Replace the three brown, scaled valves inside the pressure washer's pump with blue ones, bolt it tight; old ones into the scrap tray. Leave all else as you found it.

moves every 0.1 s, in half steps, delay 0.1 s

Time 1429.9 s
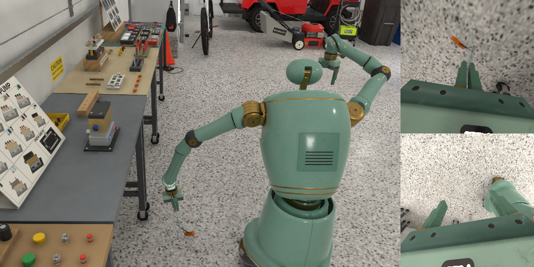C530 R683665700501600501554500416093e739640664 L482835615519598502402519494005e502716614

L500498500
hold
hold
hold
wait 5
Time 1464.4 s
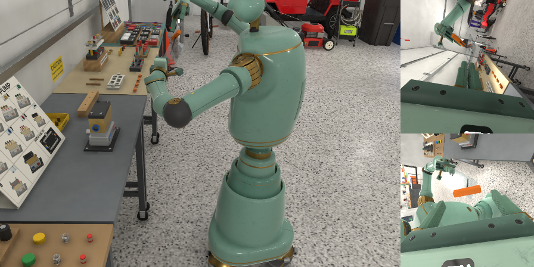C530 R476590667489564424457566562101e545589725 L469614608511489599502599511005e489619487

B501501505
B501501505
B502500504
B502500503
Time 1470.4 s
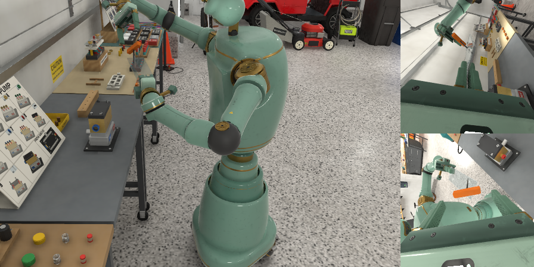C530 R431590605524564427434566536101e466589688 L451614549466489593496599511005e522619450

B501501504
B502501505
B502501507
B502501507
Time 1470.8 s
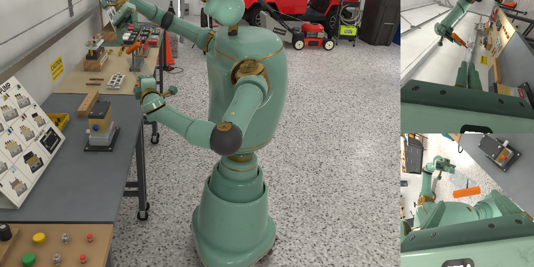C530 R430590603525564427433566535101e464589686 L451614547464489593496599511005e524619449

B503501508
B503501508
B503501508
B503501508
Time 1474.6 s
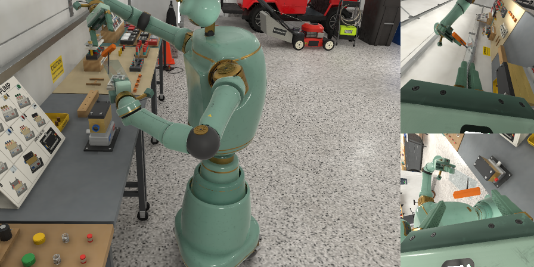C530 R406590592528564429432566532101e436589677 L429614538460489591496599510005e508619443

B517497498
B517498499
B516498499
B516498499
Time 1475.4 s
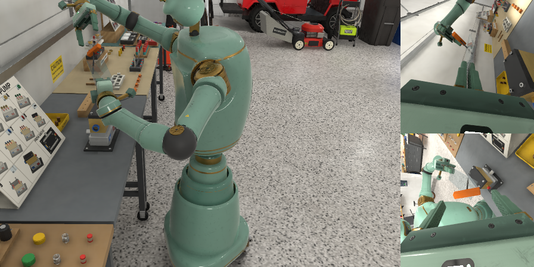C530 R392590592527564428432566533101e423589676 L414614537461489591496599510005e492619441

B514498499
B514498499
B513498499
B511498499
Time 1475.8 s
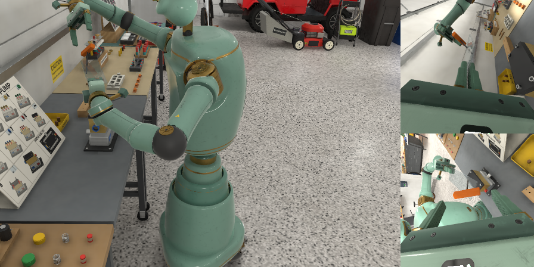C530 R386590591527564428432566533101e417589675 L408614536461489591496599510005e486619440

B510498499
B510499499
B509499500
B507499500
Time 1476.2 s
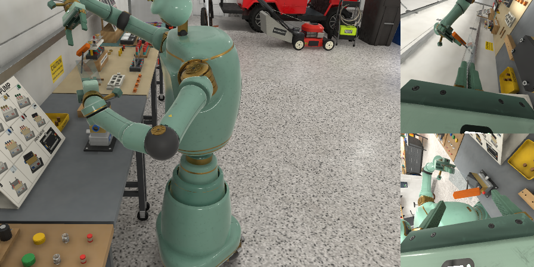C530 R381590591527564428432566533101e412589675 L403614536461489592496599510005e480619440

B506499499
B505499499
B504500500
B503500500
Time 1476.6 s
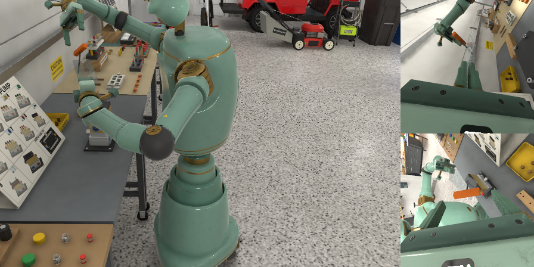C530 R379590591527564428432566533101e409589675 L401614536461489592496599510005e477619440

hold
hold
hold
hold
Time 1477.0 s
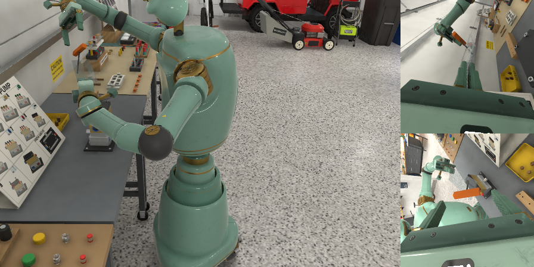C530 R378590591527564428432566533101e409589675 L400614536461489592496599510005e477619439

hold
R502500500 L502498500500500500500
R506502497498502502500
R507506495499504504500
R507506497499504504500
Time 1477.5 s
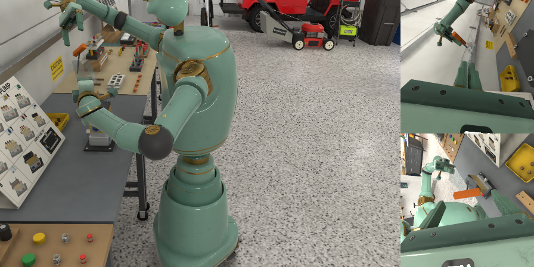C530 R378590590526564428432565533101e409589675 L400614536461490592496599510005e477619439

R507506497498504502500
R507506495498506502500
R509506494499504504500
R507506495499504504500
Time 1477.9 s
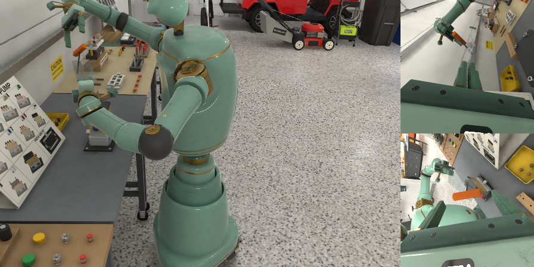C530 R380592589522564426431564535101e410591677 L400614536461490592496599510005e477619439

R507506495498504502500
R507504495498504502500
R507504495498504502500
R507506495499504504500
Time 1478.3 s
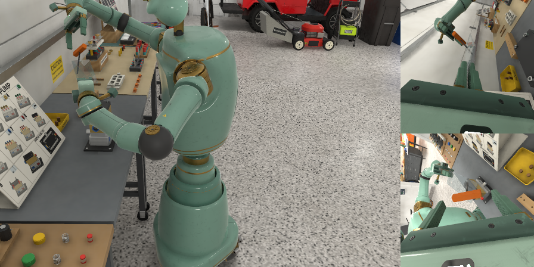C530 R381593588518564425431562537101e411592679 L400614536461490592496599510005e477619439

R507506495499504504500
R507506495498504502500
R507506495496504503500
R507506495
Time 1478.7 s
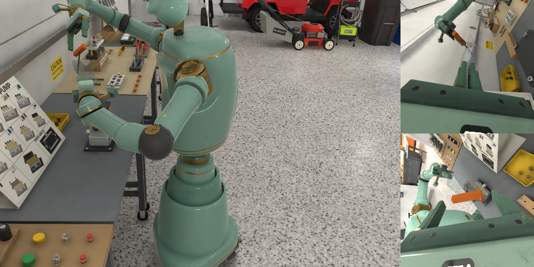C530 R382595587514564424431561538101e412593680 L400614536461490592496599510005e477619439

R507506495498502502500 L500498502
R505504493499502504500
R505504493499502504500
R507506493498504502500
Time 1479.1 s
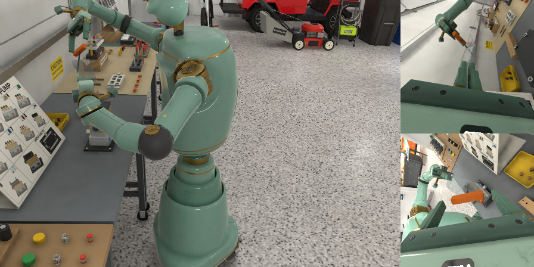C530 R383596585511563423430560539101e413594681 L400614536461490592496599510005e477619439

R507508493
R505506495500502502500
R505506493498502502500
R504506491
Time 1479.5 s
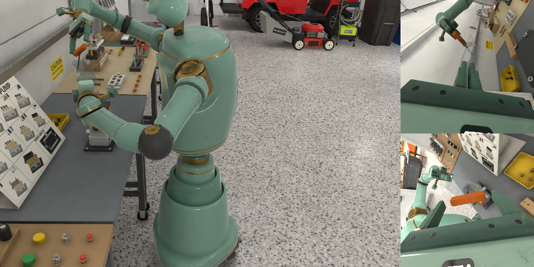C530 R384598584508562422430559540101e414595682 L400614536461490592496599510005e477619439

R502506491
R500508492
R502508491
R502506491
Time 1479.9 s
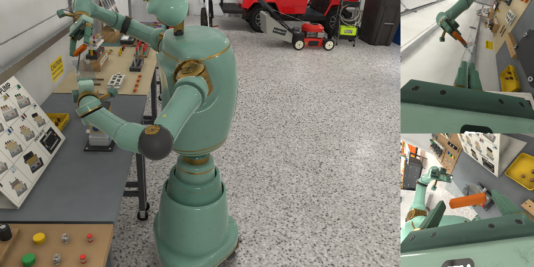C530 R385600582508562422430559540101e413596682 L400614536461490592496599510005e477619439

R502506491
R502506491
R502506491
R503506493
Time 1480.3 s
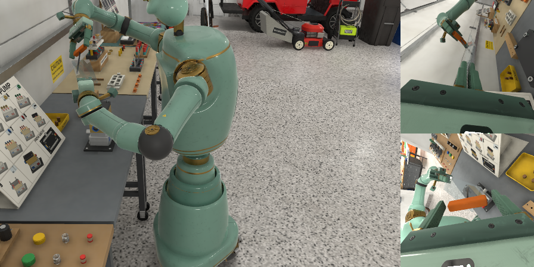C530 R385601580508562422430559540101e413596681 L400614536461490592496599510005e477619439

R503506493
R502506491
R502506491
R502506491
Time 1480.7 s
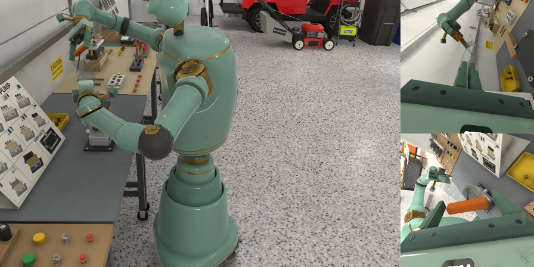C530 R385603578508562422430559540101e412597680 L400614536461490592496599510005e477619439

R502506491
hold
R502500498
hold
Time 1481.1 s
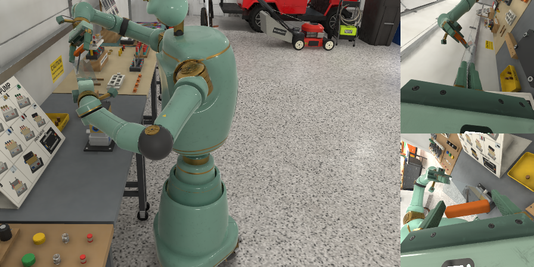C530 R385604576508562422430559540101e411597679 L400614536461490592496599510005e477619439

hold
R502500502501504504487
R505502503499508506460
R505500503499506504460 L502498500
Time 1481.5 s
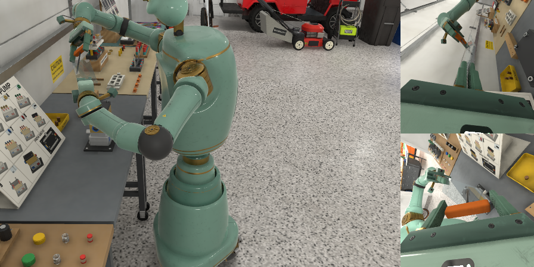C530 R386605576505562422430558541080e411597680 L400614536461490592496599510005e477619439

R502500502500502502490
R500500502500502500490
R500500502500500500490
hold
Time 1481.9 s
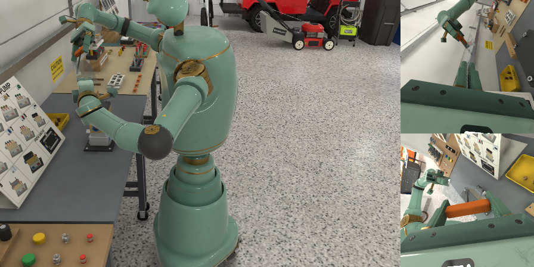C530 R386605576502561421430557542079e413597681 L400615536461490592497600509005e477618439

hold
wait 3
R502498500504502501500
R502496500513502502500
R502494498518500501500
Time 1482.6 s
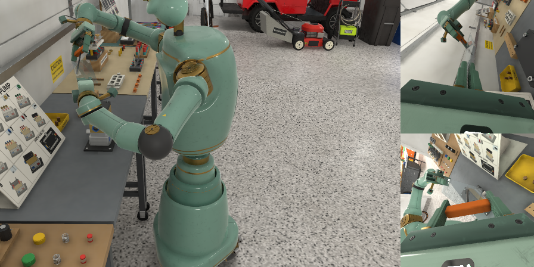C530 R386605576502562422430557543079e412597681 L400614536461490592496600509005e477618439

R502492498518500501500
R502492500516500501500
R502492500514500501500
R500490502514502501500
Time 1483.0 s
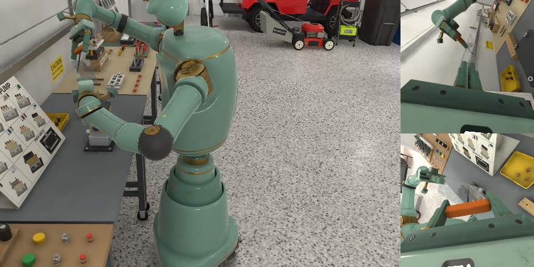C530 R386603576502572430429550550079e409592676 L400614536461490592496599510005e477619439

R501488504511502502500
R501490506506500501500
R501490506
R501490506502500500500
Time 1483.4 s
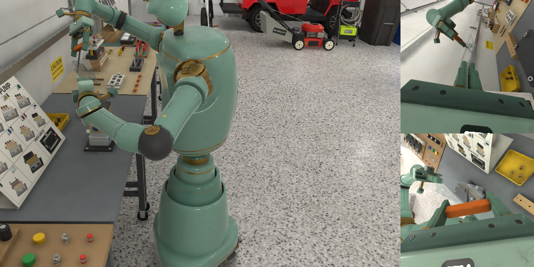C530 R386601576501577436429546554079e408588674 L400614536461490592496599510005e477619439

R501490508
R501490508
R501490508
R501490508
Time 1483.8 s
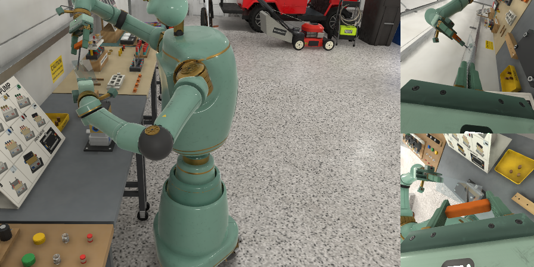C530 R386599578501577437430545555079e409587674 L400614536461490592496599510005e477619439

R501488508
R501488508
R501490506
R501490506
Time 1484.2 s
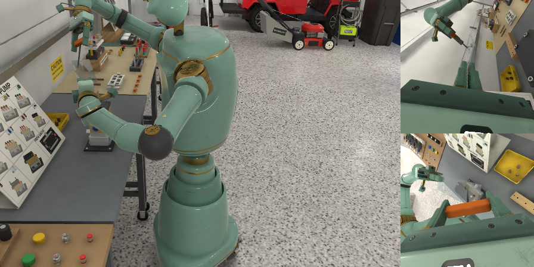C530 R386597580501578437429545555079e409586675 L400614536461489592496599510005e477619439

R501490506
R501490506
R501490506
R501490508
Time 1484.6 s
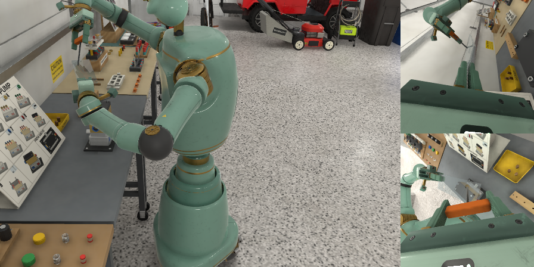C530 R386595581501578437429545555079e410585675 L400614536461489592496599510005e477619439

R500490508
R500490508
R501490508
R501490508
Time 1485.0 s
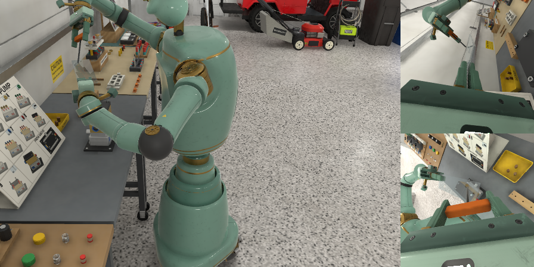C530 R386593582501578437430545555079e410585675 L400614536461489592496599510005e477619439

R501490508
R501490506
R501494504
hold
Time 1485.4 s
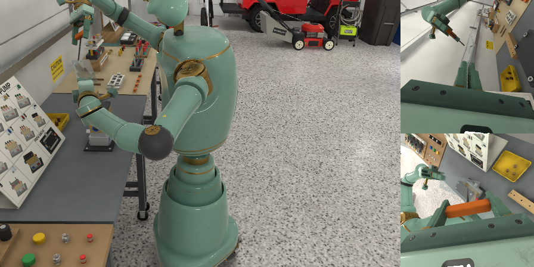C530 R386592584501578437429545555079e411584676 L400614536461489592496599510005e477619439

hold
L504498489500498500500
L509500474500494500500
L515500450500490500500
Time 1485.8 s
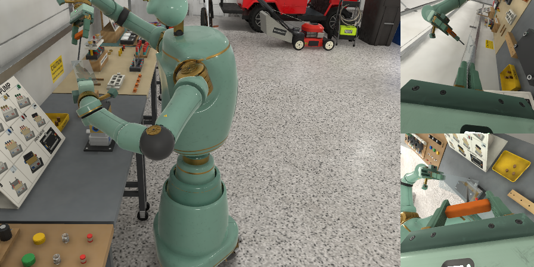C530 R386591584501578437430545555079e411584676 L401614534460490591496599509005e478619439

L517498430500486498500
L518498423500486498500
L520500423498484500500
L520500423498482498500
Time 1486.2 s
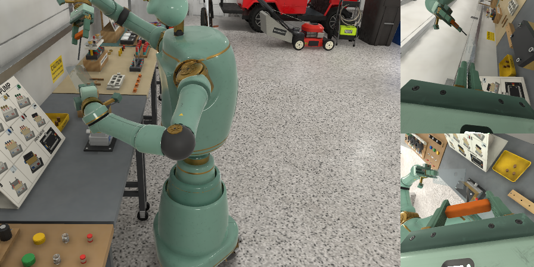C530 R386591584501578437429545555079e411584676 L404615519451491587497600508005e491615435

L518502421500482498500
R505502495504502501500 L518506421500478498500
R510506488508506499500 L518506423498472498500
R514514475512510498500 L519506427498472498500
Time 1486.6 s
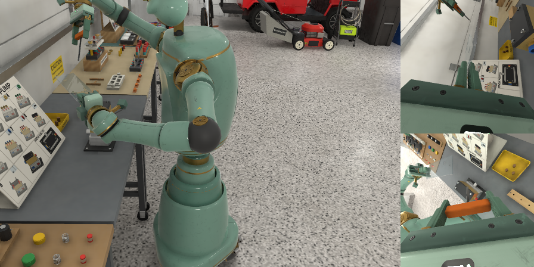C530 R386592583500579438430544556079e411584676 L408616502437493577497600506005e507609434

R518520466516512497500 L519506429497472496500
R521524459519514494500e484470460 L521506427497470496500
R520524457521516494500 L523506426498470498500
R523522459522516496500 L523506426498472498500e557474520
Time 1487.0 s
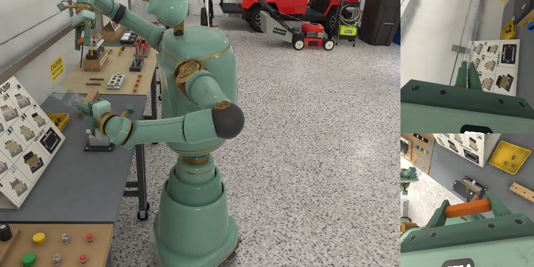C530 R390597576498586449438539568079e408579669 L413617485421497561498600503005e522599437

R521522459520516496500 L523506428497472496500
R523524459519516494500 L522504431497472496500
R523522459519514494500 L520504435498474498500
R523524459521514494500 L515504450500480498500
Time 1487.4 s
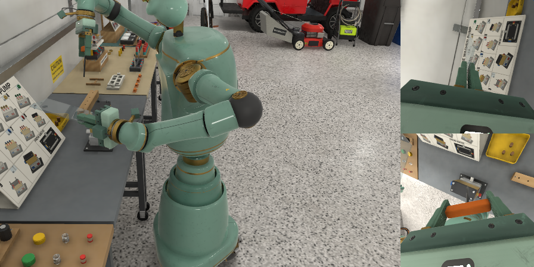C530 R395602566496593464449529581079e404573656 L417619470410500543501600501005e533593441

R523524459521516494500 L510502468500486500500
R523524459520516496500 L505500485
R525524461520516496500
R527524458517514495500
